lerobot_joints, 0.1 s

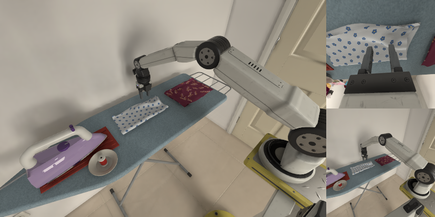R joints -8 64 54 0 61 9, 724 87 948, 3 0 -100, -1 -100 0, 32. Camera 173 426 1452, 56 -47 -68, -65 -76 0
{"j1.pos": -8.1, "j2.pos": 64.2, "j3.pos": 53.5, "j4.pos": -0.1, "j5.pos": 60.8, "j6.pos": 8.9, "grip.pos": 47}

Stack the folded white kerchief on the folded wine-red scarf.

{"j1.pos": -3.2, "j2.pos": 64.3, "j3.pos": 53.8, "j4.pos": 0.3, "j5.pos": 61.5, "j6.pos": 11.3, "grip.pos": 53}
